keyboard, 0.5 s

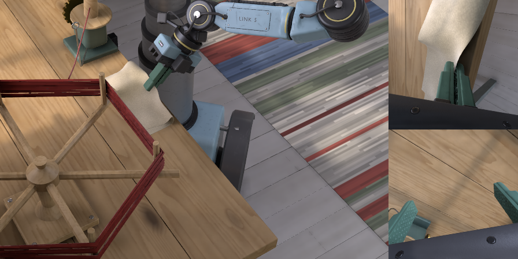R -466 837 1085, 0 100 0, -98 0 21, 110. L -58 1040 1083, -57 77 -28, 68 63 36, 2. Camera 1067, 3 74 67, 100 -4 0

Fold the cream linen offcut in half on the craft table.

L> d5 f3 w3 k1 e1 j2 x2
